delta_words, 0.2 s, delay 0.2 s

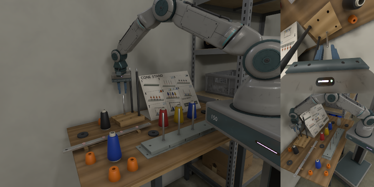R -118 204 937, -1 97 25, -100 1 -8, 24. Base. Camera 392, -1 23 97, 100 5 0

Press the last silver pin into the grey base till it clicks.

R left 1 down 27 away 9 B500500500
